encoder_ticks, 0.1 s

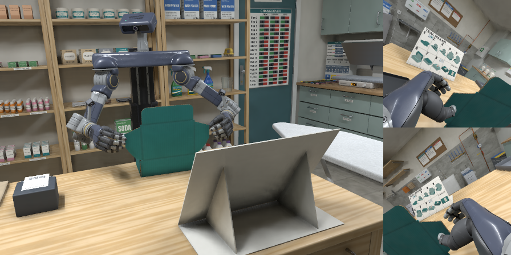R joints 43 40 -39 78 81 -48 23, 649 -182 1031, 27 92 -30, 96 -25 8, 36, tips 15 21 124, 21 72 126, 4 72 126, -13 73 122, -28 76 110. L joints 57 56 -75 81 99 -25 29, 647 159 1029, 28 -91 -30, -96 -27 -7, 36, tips 15 -21 125, 21 -72 125, 4 -73 125, -13 -73 122, -27 -75 109. Torso joints 578. Base. Camera 1783 -248 1347, -93 27 -25, 29 96 -3
2540,2500,1603,2930,2968,1498,2308,36,15,21,124,21,72,126,4,72,126,-13,73,122,-28,76,110,2692,2680,1190,2964,3178,1760,2378,36,15,-21,125,21,-72,125,4,-73,125,-13,-73,122,-27,-75,109,578,0,0,2048

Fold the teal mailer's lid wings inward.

2526,2492,1593,2947,2942,1520,2336,21,15,31,125,21,64,126,4,62,126,-12,63,122,-28,67,110,2681,2692,1162,2976,3152,1799,2423,23,15,-28,125,21,-66,125,4,-67,125,-13,-65,122,-27,-68,109,579,0,0,2048
